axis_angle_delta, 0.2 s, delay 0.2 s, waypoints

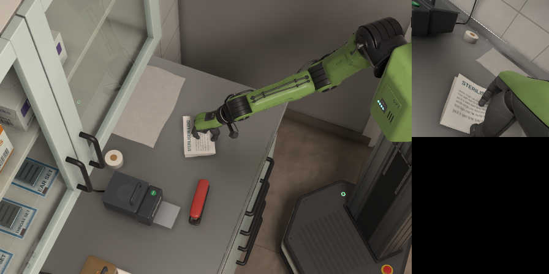R 496 -349 15, 3 4 -100, 82 -57 0, 21, tips 13 22 125, 15 73 126, 6 43 74, -10 40 66. Camera 927 642 2065, -19 -43 -88, -92 40 0

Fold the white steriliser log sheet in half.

position: -0.5 0.1 1.1; rotation: -0.16 -0.87 0.46 5.4; gripper: 2.1; thumb: 0.3 0.0 0.0; index: 0.0 -0.2 0.0; middle: 0.0 0.0 -0.1; ring: 0.0 0.0 0.0
